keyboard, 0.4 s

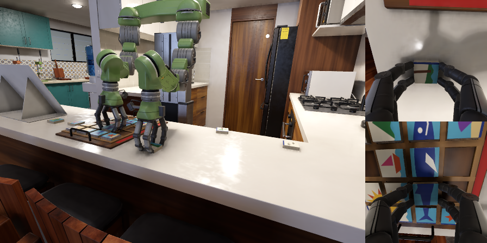R -286 236 771, -6 100 3, 90 7 -43, 51, tips 19 -34 146, 18 33 146, -18 33 146, -18 -34 147. L -97 248 617, 0 100 0, 43 0 90, 49, tips 18 32 147, 18 -33 147, -18 -33 147, -18 32 147. Base. Camera 1225, 1 26 97, 100 -2 0

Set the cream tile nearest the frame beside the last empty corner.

R> a5 r18 w3 e3 ring 0 0 -1 L> a3 r24 w4 e1 x17 thumb 0 -10 -3 index 0 16 -6 middle 0 15 -5 ring 0 -14 -5
